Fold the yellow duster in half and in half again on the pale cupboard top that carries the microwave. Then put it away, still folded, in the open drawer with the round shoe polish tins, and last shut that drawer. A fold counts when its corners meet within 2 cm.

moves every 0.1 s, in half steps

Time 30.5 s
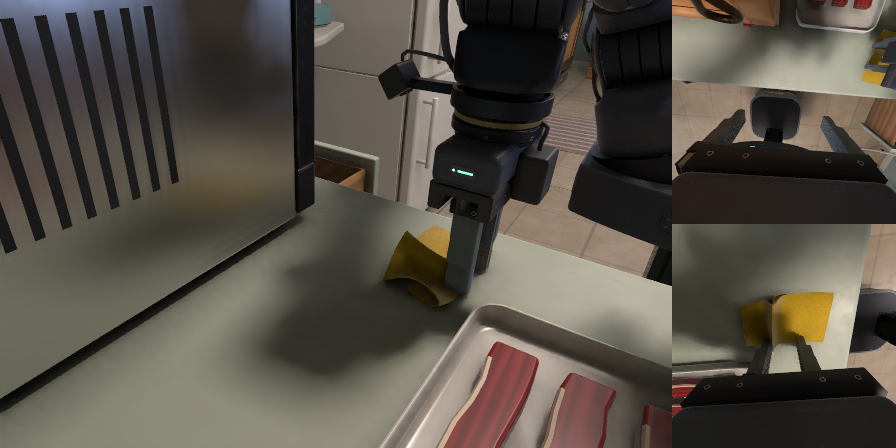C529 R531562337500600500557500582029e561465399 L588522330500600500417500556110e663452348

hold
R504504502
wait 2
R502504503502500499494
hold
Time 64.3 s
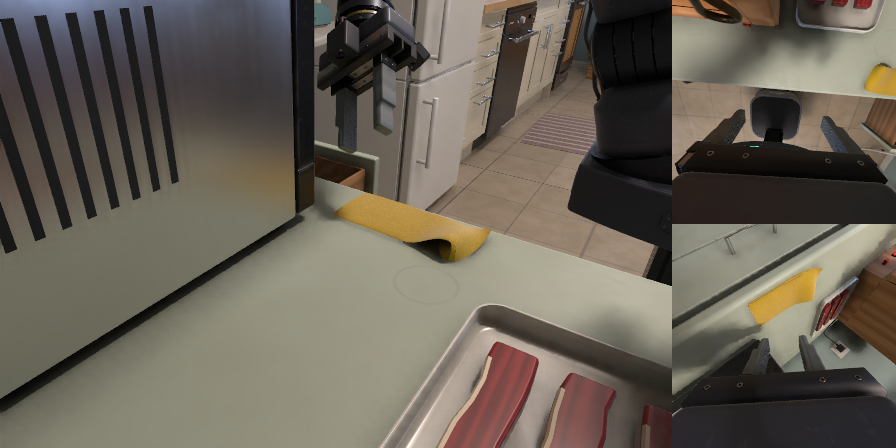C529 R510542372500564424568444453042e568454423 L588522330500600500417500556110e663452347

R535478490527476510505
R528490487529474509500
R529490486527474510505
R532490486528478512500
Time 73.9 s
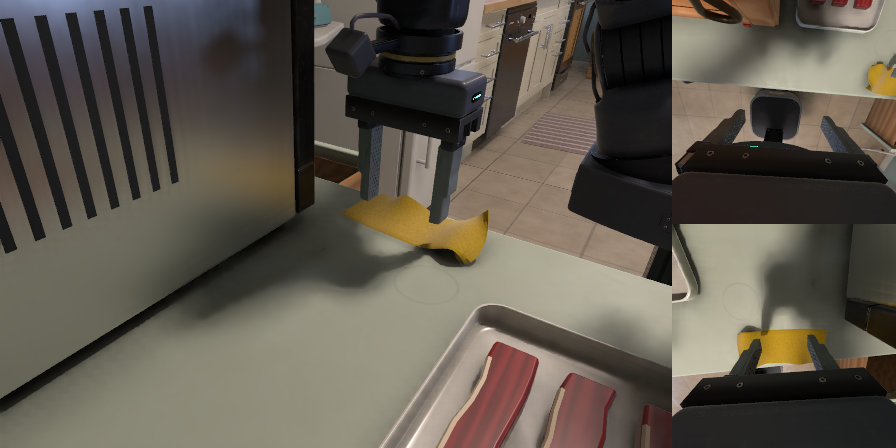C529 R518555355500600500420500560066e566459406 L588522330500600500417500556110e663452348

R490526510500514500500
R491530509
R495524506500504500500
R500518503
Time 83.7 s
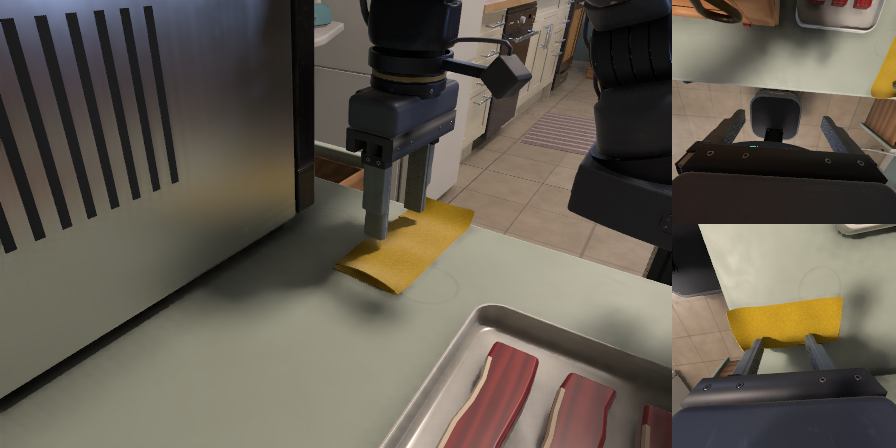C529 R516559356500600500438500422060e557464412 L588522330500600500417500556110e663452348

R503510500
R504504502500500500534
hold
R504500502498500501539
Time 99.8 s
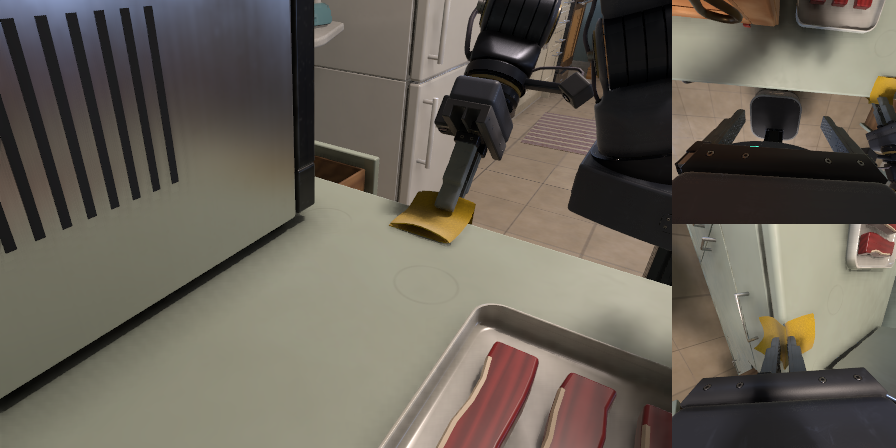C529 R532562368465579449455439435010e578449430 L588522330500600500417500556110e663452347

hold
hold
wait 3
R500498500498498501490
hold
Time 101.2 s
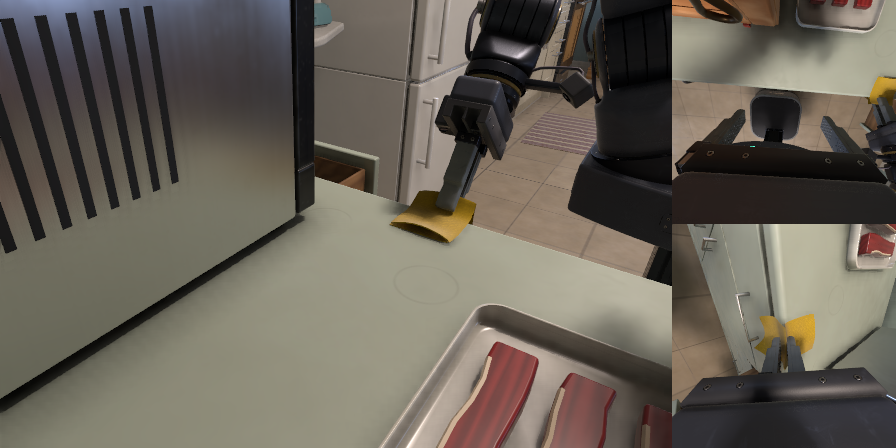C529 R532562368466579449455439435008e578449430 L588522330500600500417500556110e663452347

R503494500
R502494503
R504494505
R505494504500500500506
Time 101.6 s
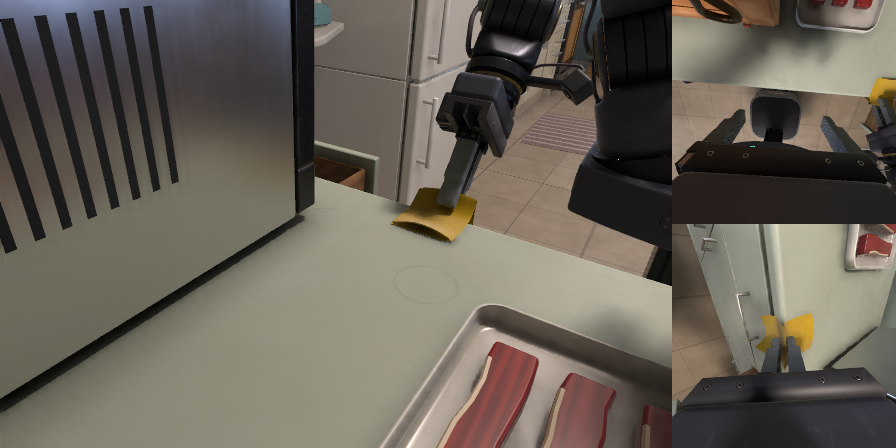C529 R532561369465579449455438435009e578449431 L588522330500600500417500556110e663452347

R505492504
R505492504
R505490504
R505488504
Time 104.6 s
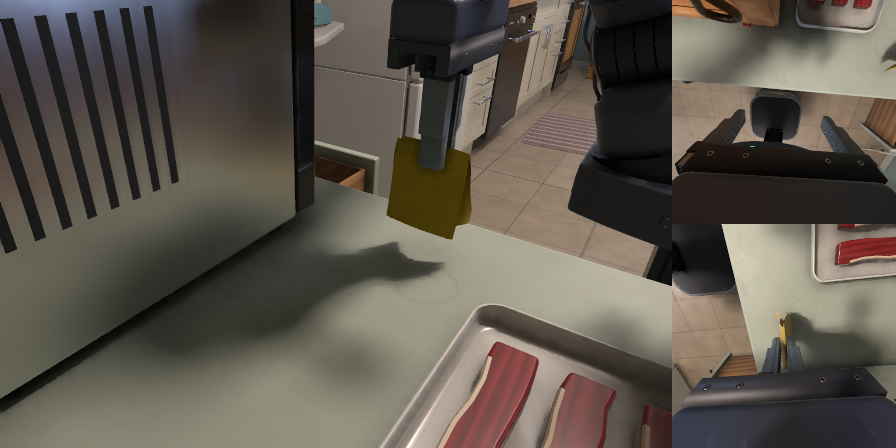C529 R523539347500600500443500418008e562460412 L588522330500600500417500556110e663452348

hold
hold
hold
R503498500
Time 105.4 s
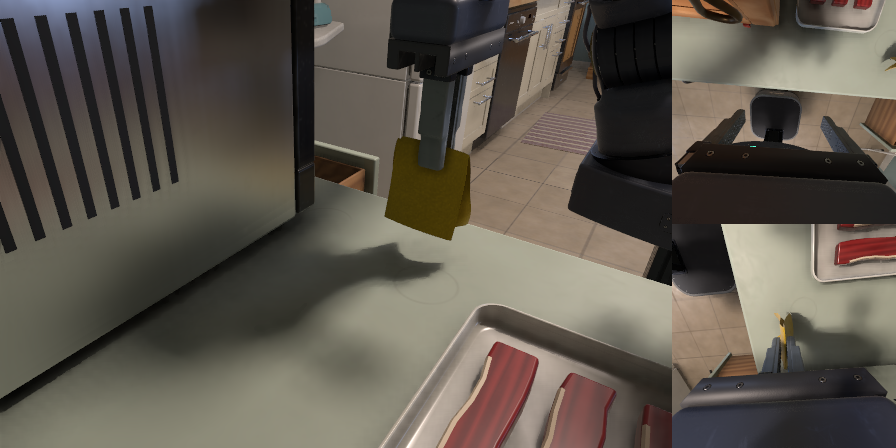C529 R523540347500600500443500418008e562460412 L588522330500600500417500556110e663452348

hold
hold
R503498500500542500500
R503498500500586500500
R503498500501608502500
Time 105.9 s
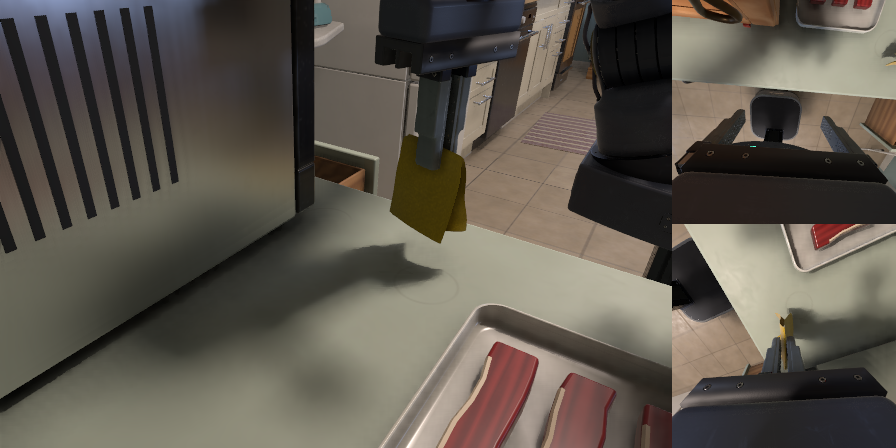C529 R523540347500600500416500446008e563459411 L588522330500600500417500556110e663452348

R503498500501608502506
R503498500500608500500
R503498500500610500500
R503498500500610500500
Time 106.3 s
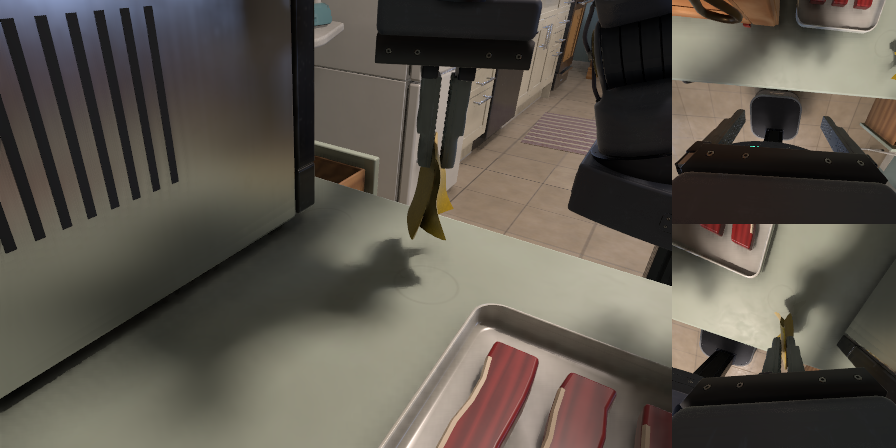C529 R523540347500600500402500522007e566458409 L588522330500600500417500556110e663452348

R503498500500606500500
R501498502500608500500
R503498500500608500500
R503498500500608500500
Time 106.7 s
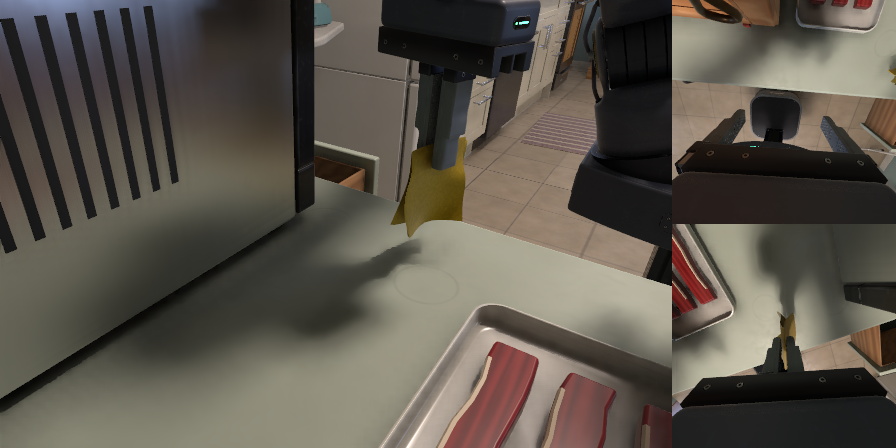C529 R523540347500600500446500584007e569457406 L588522330500600500417500556110e663452348

R503498500500608500500
R503498500500606500506
R503498500500608500500
R501498502501610502500
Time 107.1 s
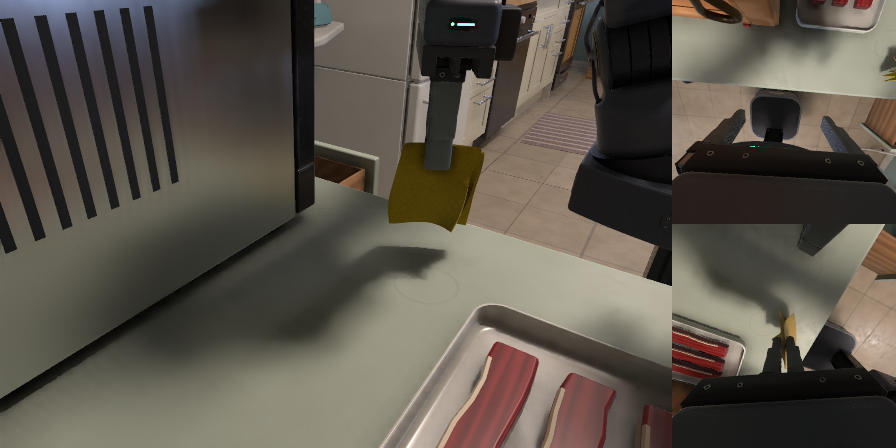C529 R523540347501600500521500598006e572456403 L588522330500600500417500556110e663452348

R501498502501602502500
R503498500498564501500
R503498500498524501500
hold
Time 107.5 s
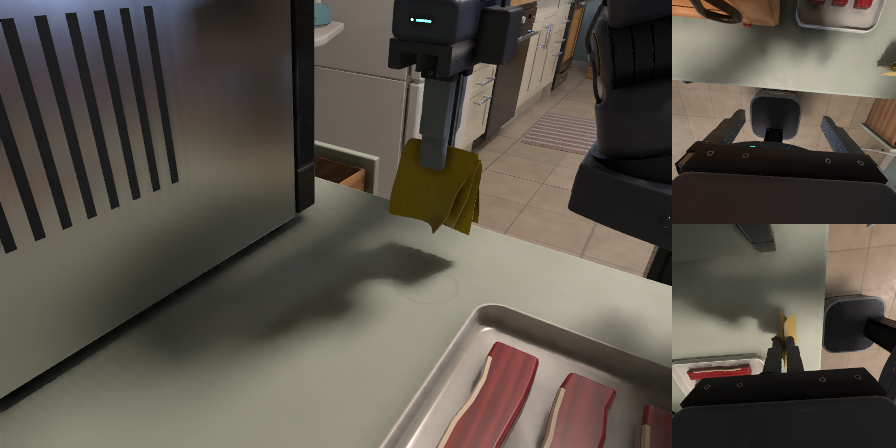C529 R523539347500600500557500582006e575456401 L588522330500600500417500556110e663452348

hold
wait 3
R502498499498500501500
R496500491489500508500
R488500484477500517500
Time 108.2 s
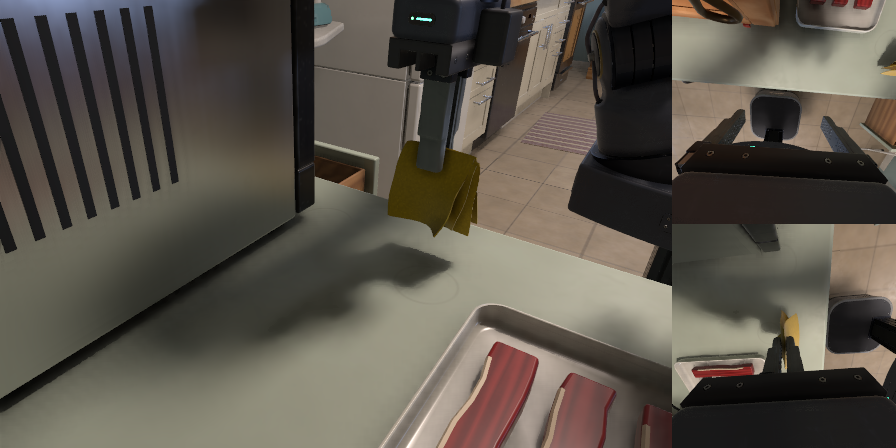C529 R522540346496600495556507582006e575455401 L588522330500600500417500556110e663452348

R486502481470500520500
R485502479468500521500
R485502476469500522500
R485502476469500522500
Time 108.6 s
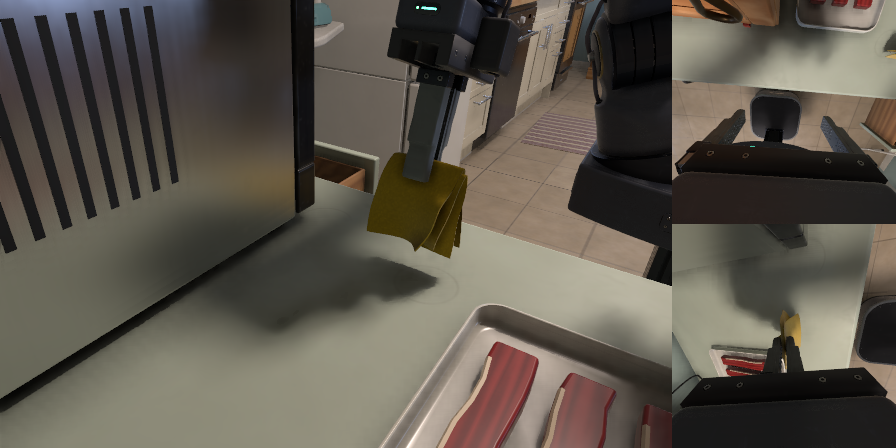C529 R518541341481595473553533578006e577452408 L588522330500600500417500556110e663452348

R485502476468500521500
R485502479468500521500
R489510485469500522500
R497518492471500521500
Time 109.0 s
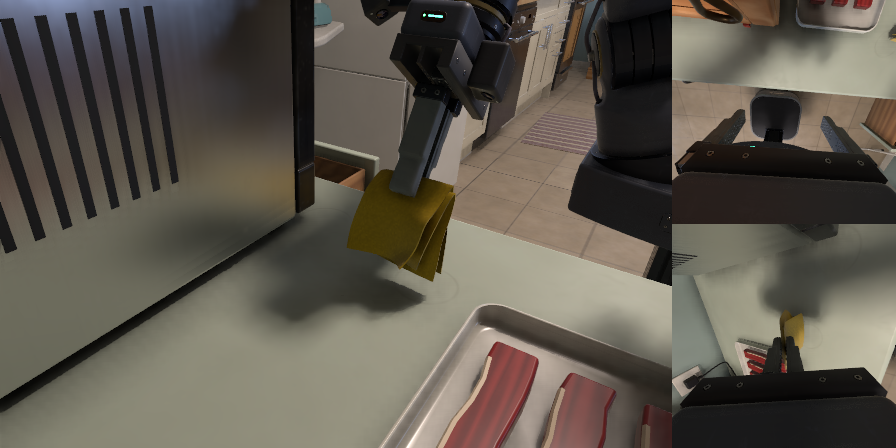C529 R515543337468582453546557568006e577451413 L588522330500600500417500556110e663452348

R506524505476500518500
R515524514479500513500
R521520522487500509500
R523516525492500506500
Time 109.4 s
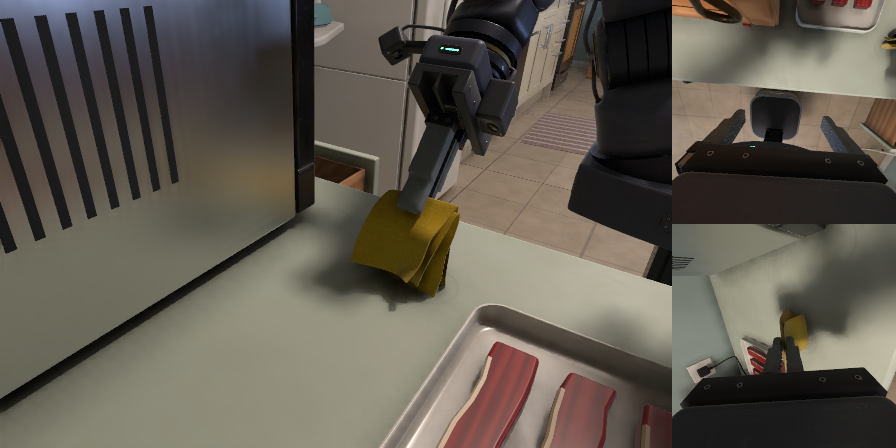C529 R518548340461573444541569560006e574451419 L588522330500600500417500556110e663452348

R523514525
R523518525498500501500
R523520525498500501500
R523520525
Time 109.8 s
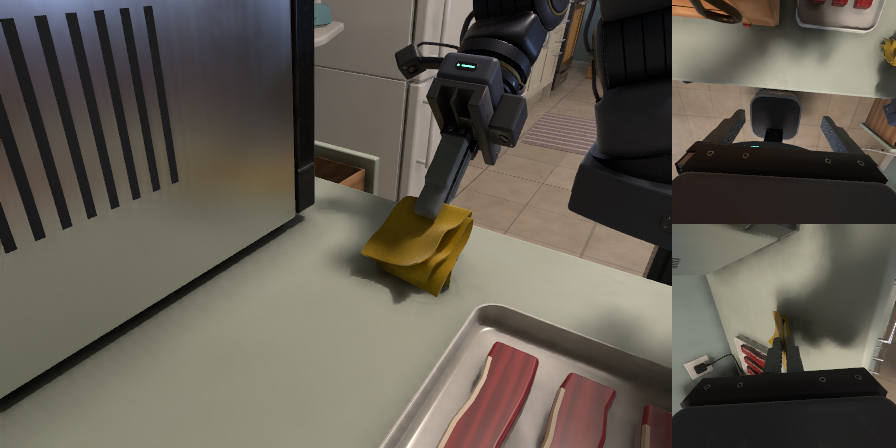C529 R522552345460571442540570559006e574451422 L588522330500600500417500556110e663452347

R522522523498500501500
R521522522
R521524522
R520522520
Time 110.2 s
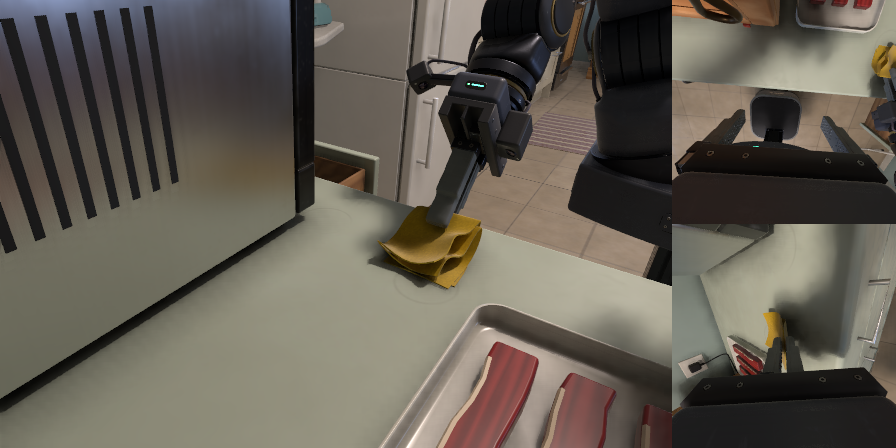C529 R526557350460571442540570558006e572452424 L588522330500600500417500556110e663452347

R512514513
hold
hold
R503498500
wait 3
R503498500500500500510
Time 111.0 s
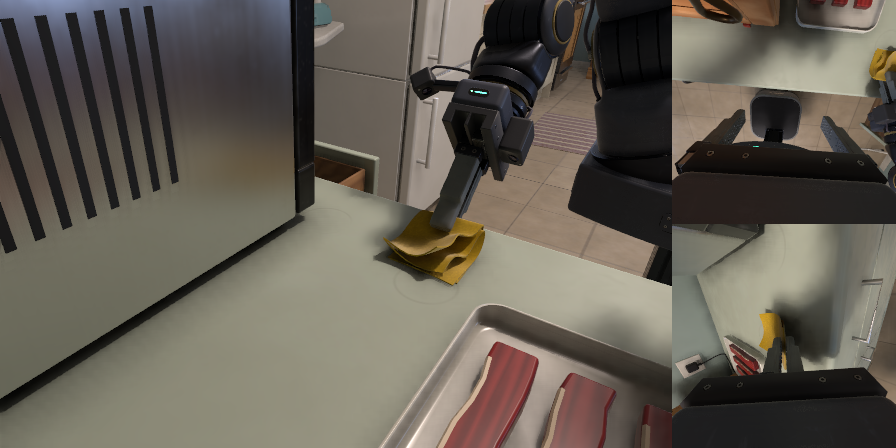C529 R527558351460571442540570558006e571452424 L588522330500600500417500556110e663452347

R503498500500500500507
hold
hold
R500498500500500500513
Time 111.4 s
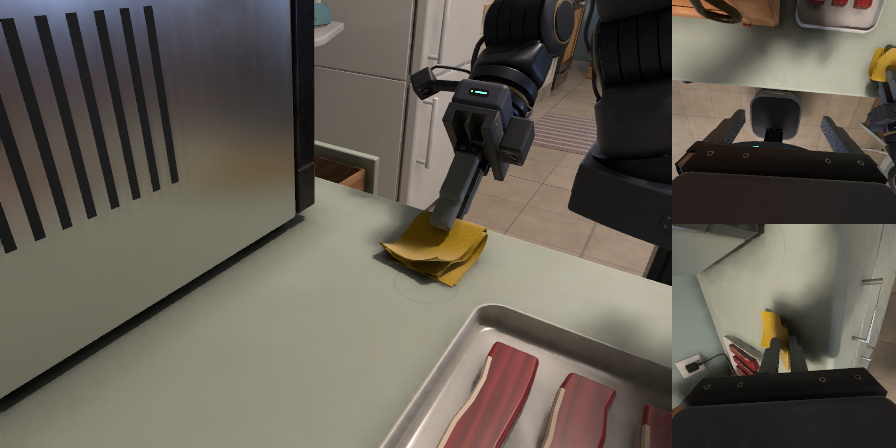C529 R527558351460571442540570558013e571452424 L588522330500600500417500556110e663452347

R499494498
R499488498500500500519
R506478505
R515470517502500499500
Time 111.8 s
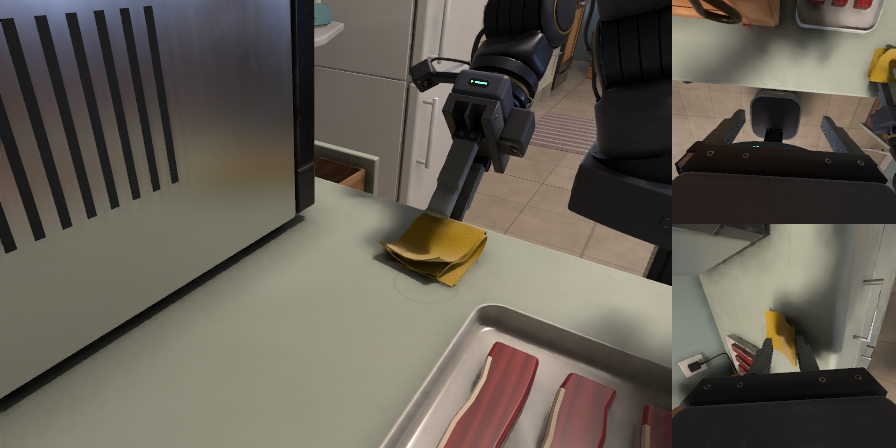C529 R527555351460571442540570559032e573451426 L588522330500600500417500556110e663452347

R521466525505500496500
R520464527508500497500
R515472517514500492500
R505478504518500487500
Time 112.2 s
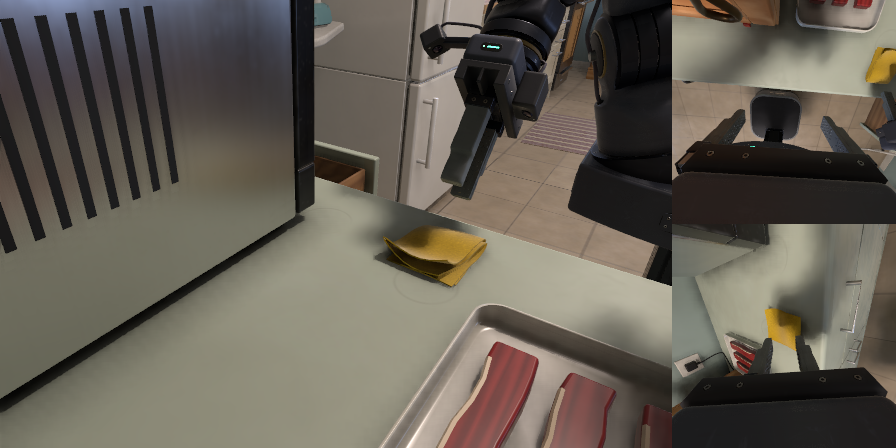C529 R530549356464577448544563564032e582447430 L588522330500600500417500556110e663452347

R499480496521500485497
R493480498527500483500
R489478495530500480500e513502451
R482482493533500478500
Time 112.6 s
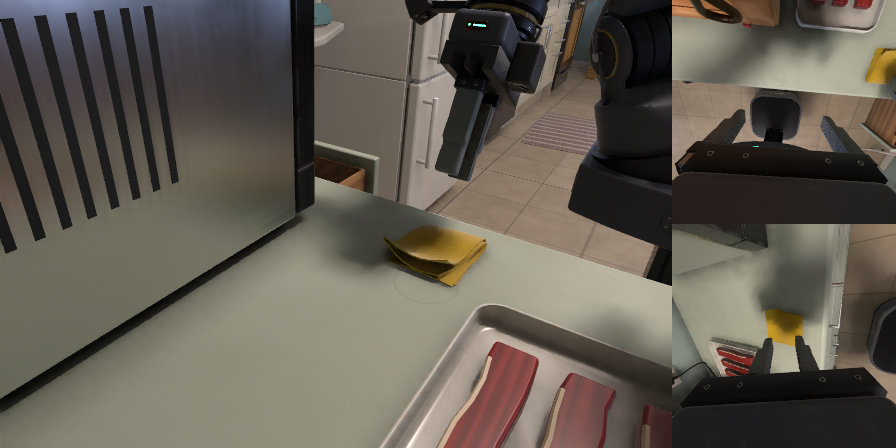C529 R528545355475590464551544574029e588446421 L588522330500600500417500556110e663452347

R476486495533500478488
R471488494532500476500
R470488492532500476494
R470490492533500478500
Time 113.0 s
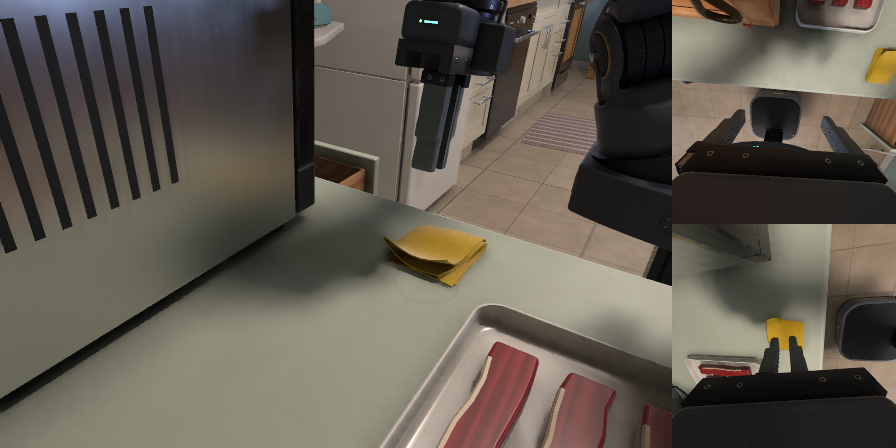C529 R522543353491599487556516581013e585450406 L588522330500600500417500556110e663452348

R470490492533500478500
R480492497523500483500
hold
hold
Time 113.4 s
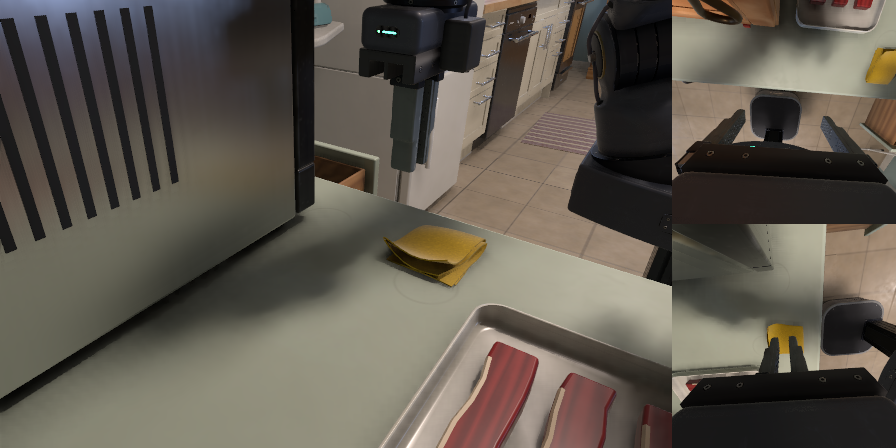C529 R518542352500600500557500582013e579457394 L588522330500600500417500556110e663452348

hold
R502498499500456500540
R500500500500412500540
R501498502500390500540
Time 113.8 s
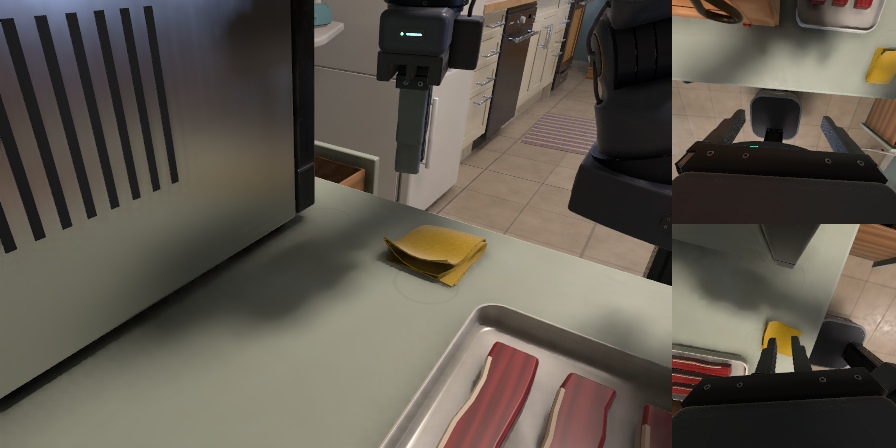C529 R518542352500600500529500596020e577457396 L588522330500600500417500556110e663452348

R502498503498390501540
R503498500498388501540
R503500498500394500540
R508510487501418502535
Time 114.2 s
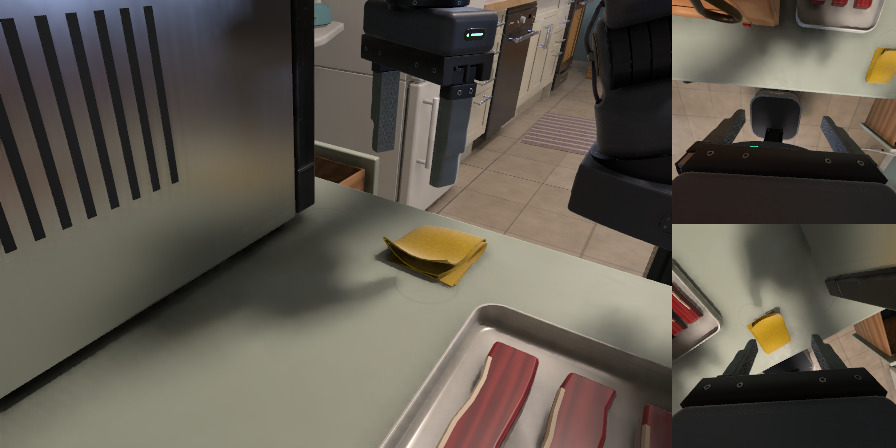C529 R518542352500600500446500584085e573457401 L588522330500600500417500556110e663452348

R512524476501448502500
R516534468500460500500
R514534468500464500500
R513542471500468500500
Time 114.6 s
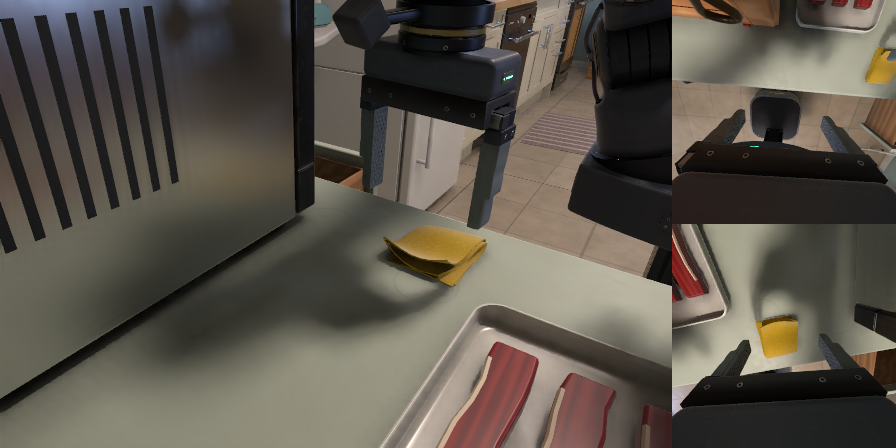C529 R521549345500600500423500564098e571459398 L588522330500600500417500556110e663452348

R511548475500474500500
R508550487500484500500
R505544496
R503528500
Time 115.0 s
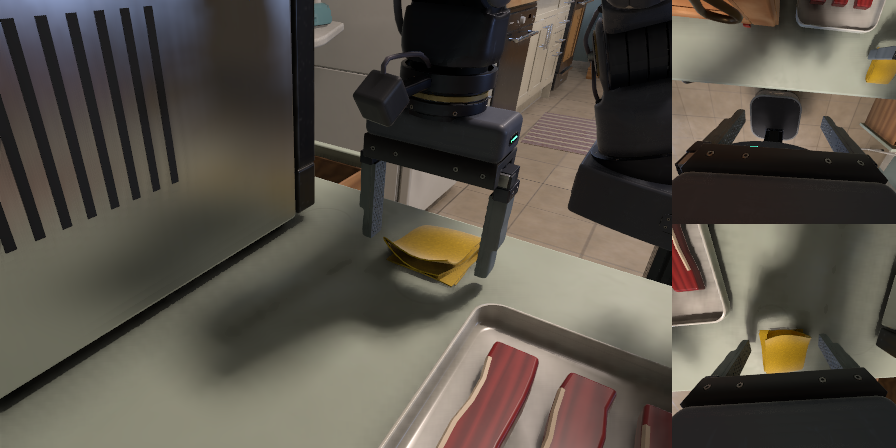C529 R522560343500600501417500556098e569463394 L588522330500600500417500556110e663452348

R503516500
R503510500
R503508500
hold
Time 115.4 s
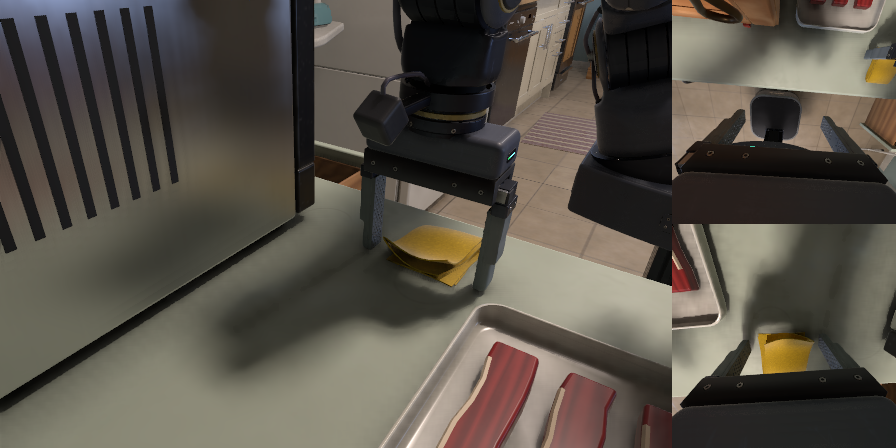C529 R522562342500600500417500556098e568464393 L588522330500600500417500556110e663452348

hold
R501498502500500500488
hold
R503498500
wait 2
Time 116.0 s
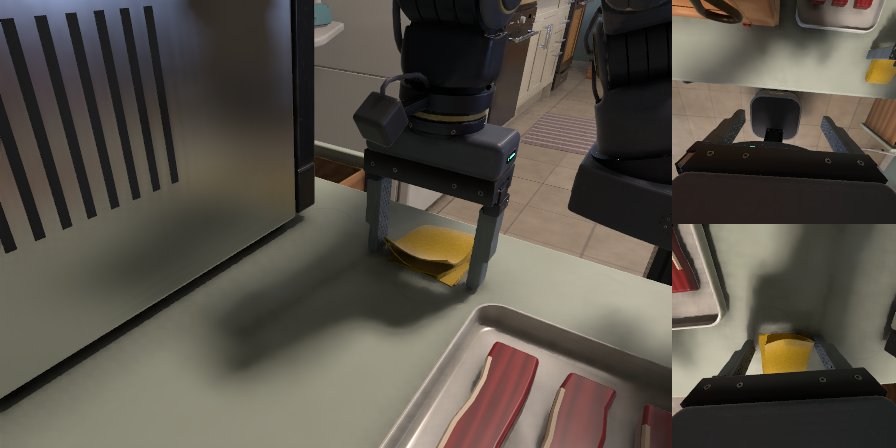C529 R522562342500600500417500557086e568464393 L588522330500600500417500556110e663452348

hold
R501498502498500501490
R503498500
R504498499500500500492
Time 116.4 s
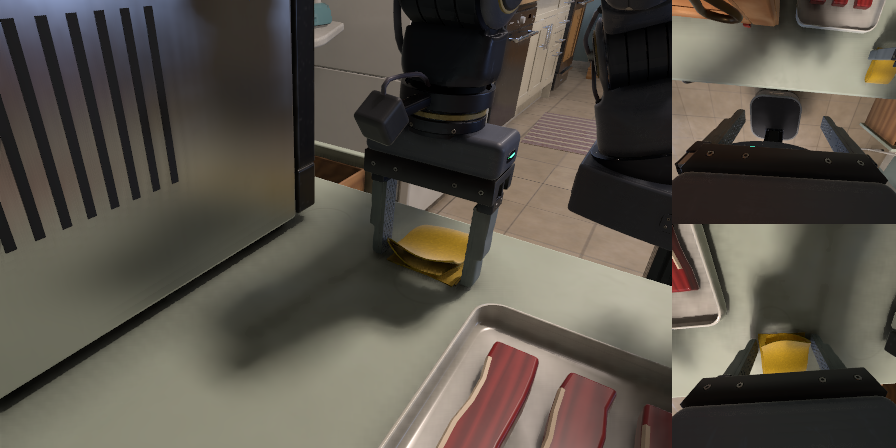C529 R522562342500600500418500557070e568464393 L588522330500600500417500556110e663452348

hold
R504498499
hold
R503498500500500500493
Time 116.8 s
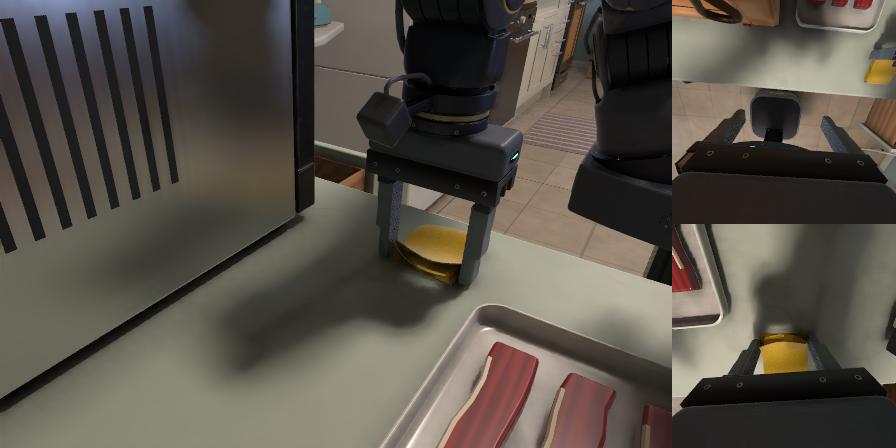C529 R522562342500600500418500557062e568464393 L588522330500600500417500556110e663452348

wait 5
R503498500500500500511
R503496500
hold
hold
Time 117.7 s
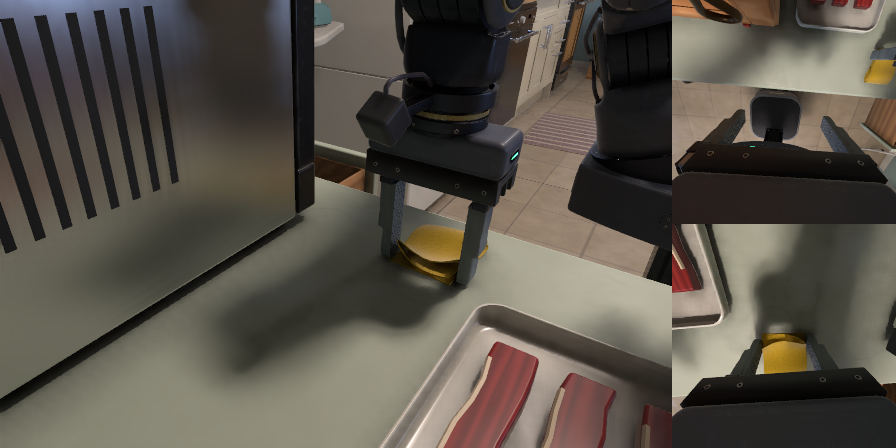C529 R522562342500600500417500557071e568464393 L588522330500600500417500556110e663452348

hold
hold
R501496502498500501508
R501494502
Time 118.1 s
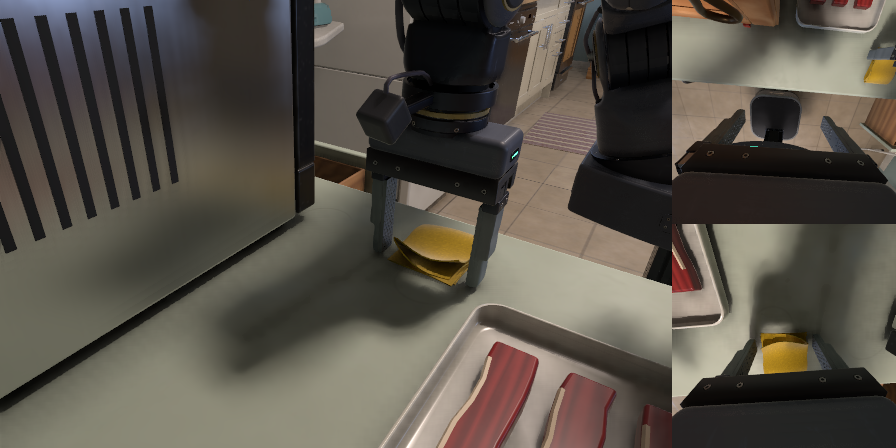C529 R522562342500600500418500557080e568464393 L588522330500600500417500556110e663452348

R503486500
R503472500
R508458507500500500480
R513450518
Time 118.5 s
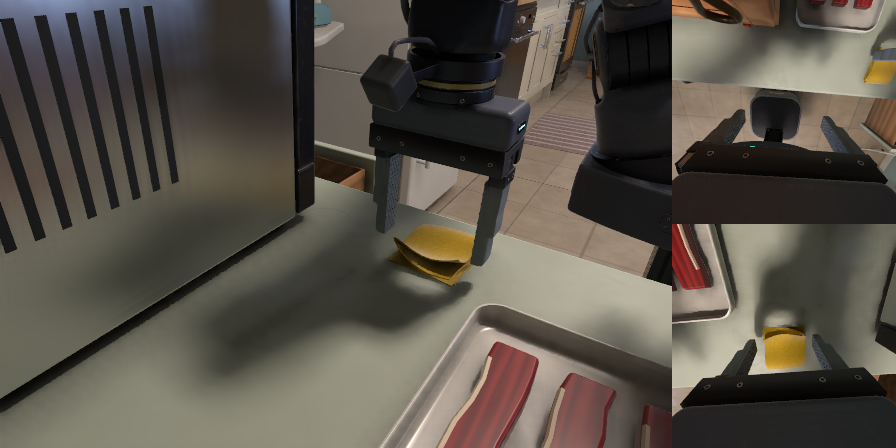C529 R523555343500600499418500557080e569462395 L588522330500600500417500556110e663452348

R514458519
R509476513
hold
hold
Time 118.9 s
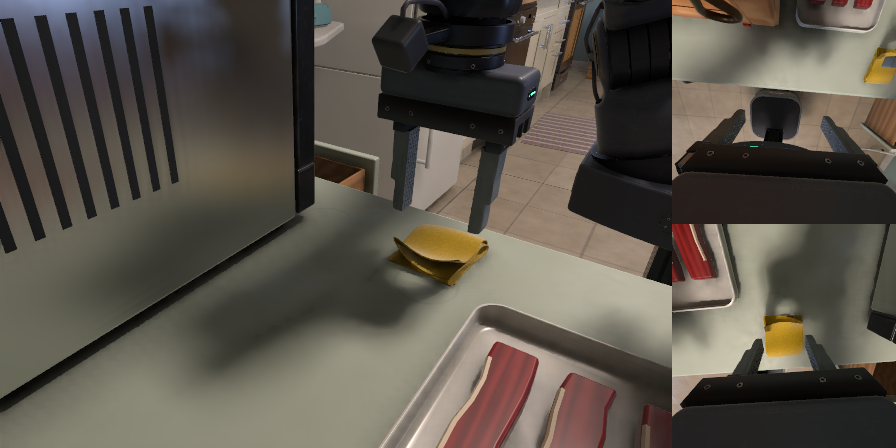C529 R524551345500600500418500557060e571459399 L588522330500600500417500556110e663452348

hold
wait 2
R521510525500500500478e513490508
R537522547e519480523
R532526544e511484522
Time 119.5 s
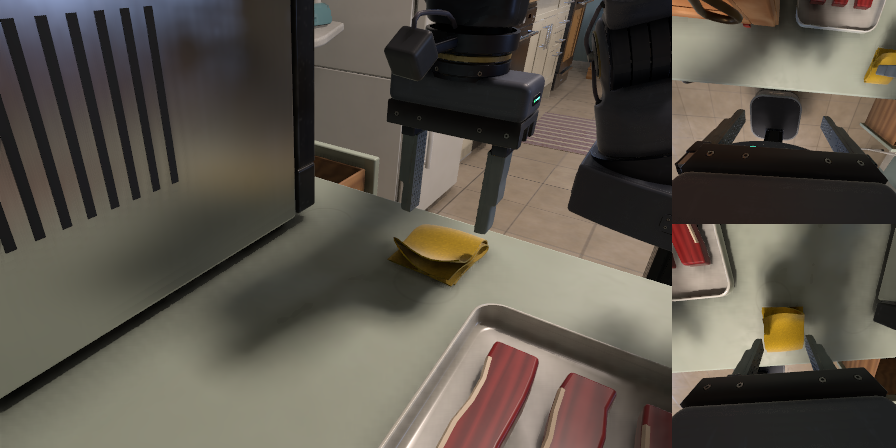C529 R528554349500600500417500556060e573457401 L588522330500600500417500556110e663452348

R519526526
R507524510
R502520503
R501516502
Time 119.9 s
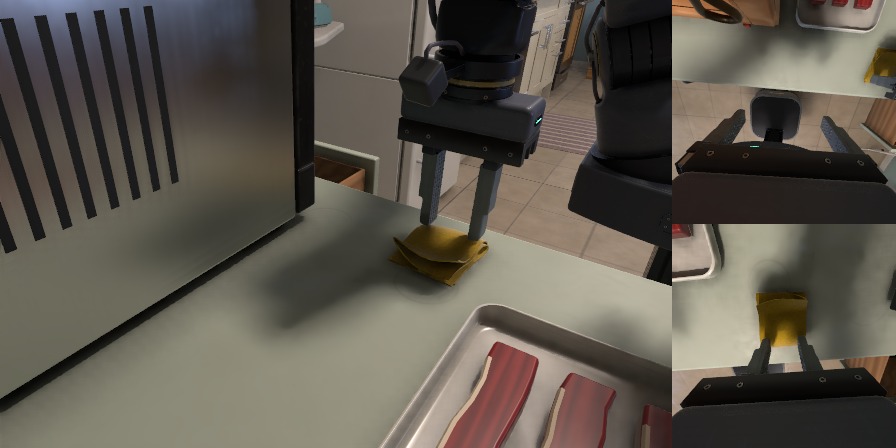C529 R530559353500600500417500557038e573456402 L588522330500600500417500556110e663452348

R504514502
R503508500
hold
R500492497
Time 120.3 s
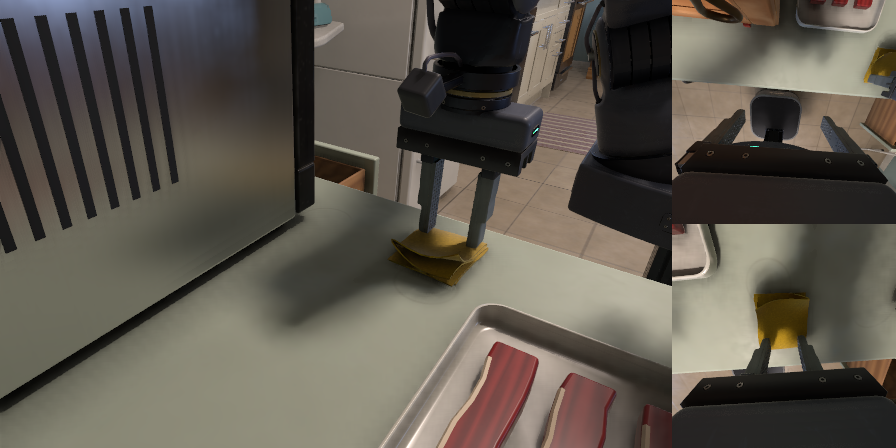C529 R530561353500600499418500557038e573457401 L588522330500600500417500556110e663452348

R497480492
R484476475
R472478458
R470488452
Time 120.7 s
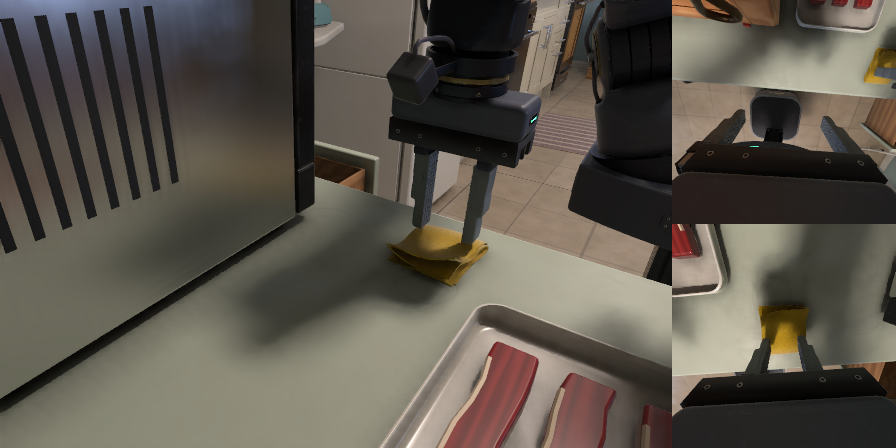C529 R527557349500600500418500557038e572459398 L588522330500600500417500556110e663452348

R476500461
R485510476
R493518490
R498520497
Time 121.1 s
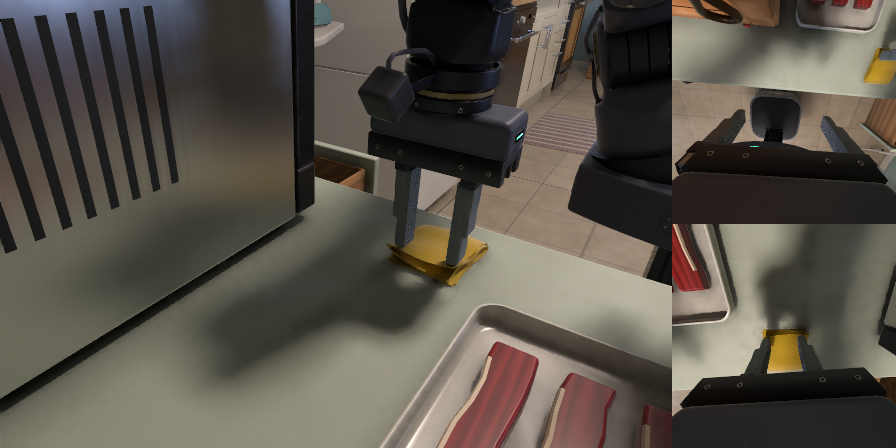C529 R522559342500600500418500557038e569463393 L588522330500600500417500556110e663452348

R500518497
R502510499
hold
hold
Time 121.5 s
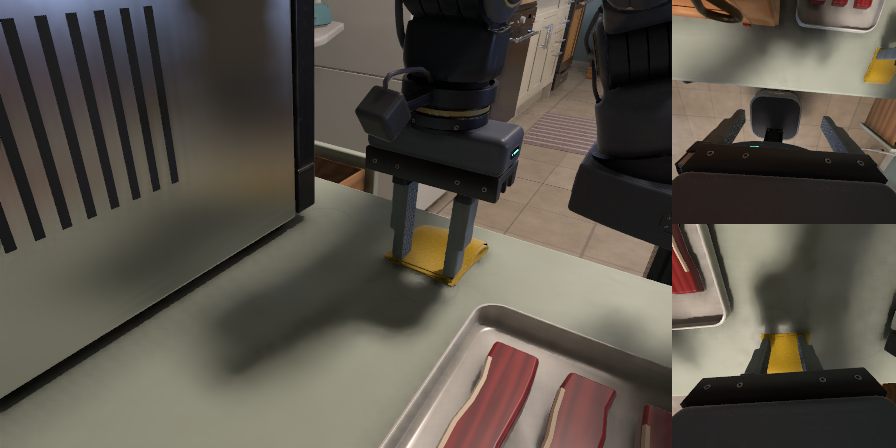C529 R522561341500600500418500557038e568464392 L588522330500600500417500556110e663452348

hold
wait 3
R503490500
R505474504501500502522
R511454515
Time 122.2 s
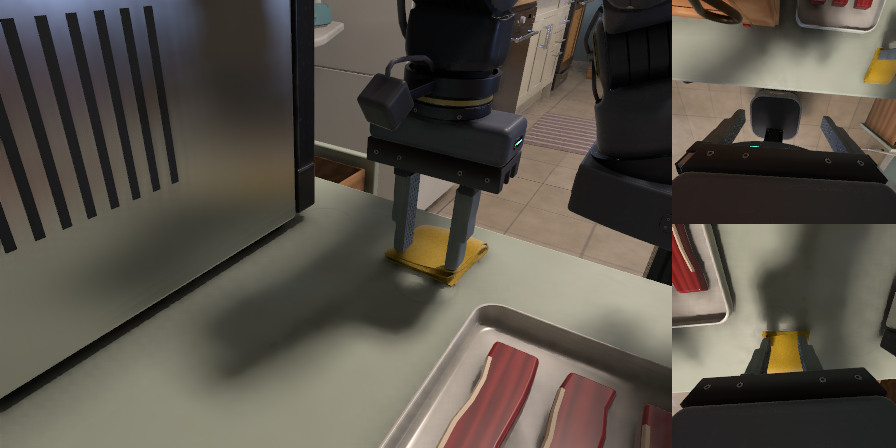C529 R523558342500600500417500556039e569463393 L588522330500600500417500556110e663452348

R517442523
R513460518
hold
R501498502
